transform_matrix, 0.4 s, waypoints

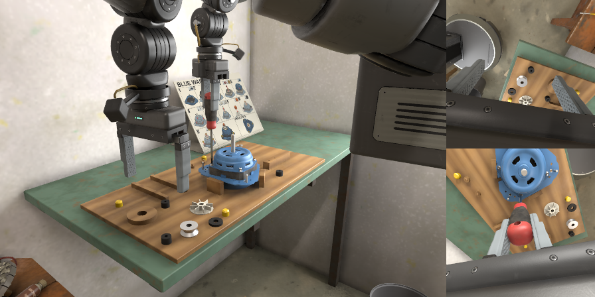R 556 -91 252, 1 1 -100, -93 37 0, 31. L 420 271 205, 0 0 -100, 100 1 0, 110. Base. Camera 39 647 430, 51 -80 -32, -84 -54 -1
right matrix: -0.373 -0.928 0.006 0.556 -0.928 0.374 0.011 -0.091 -0.012 -0.002 -1.000 0.252; gripper: 0.031
left matrix: -0.006 1.000 0.000 0.420 1.000 0.006 -0.003 0.271 -0.003 0.000 -1.000 0.205; gripper: 0.110
base: 0.000 0.000 0.000

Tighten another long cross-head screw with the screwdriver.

right matrix: -0.046 -0.999 0.002 0.555 -0.999 0.046 0.012 -0.092 -0.012 -0.001 -1.000 0.285; gripper: 0.000
left matrix: -0.006 1.000 0.000 0.420 1.000 0.006 -0.002 0.271 -0.002 0.000 -1.000 0.205
